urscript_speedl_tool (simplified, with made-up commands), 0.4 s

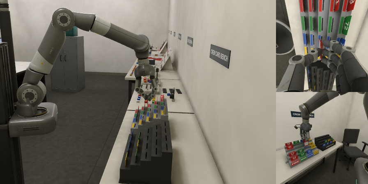R 63 366 1304, 16 99 -2, 98 -16 -8, 0, tips 0 -12 175, 30 9 177, 0 9 177, -30 8 177. Base. Camera 567, 1 26 97, 100 -2 0

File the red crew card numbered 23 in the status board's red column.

speedl(in_tool([0.231, 0.021, -0.003, 0.00, 0.00, 0.00]), a=5)
rq_move(255)
set_thumb([0.000, 0.000, 0.000])
set_index([0.000, 0.000, 0.000])
set_middle([0.000, 0.000, 0.000])
set_ring([0.000, 0.000, 0.000])
set_base([0.000, 0.000, 0.000])
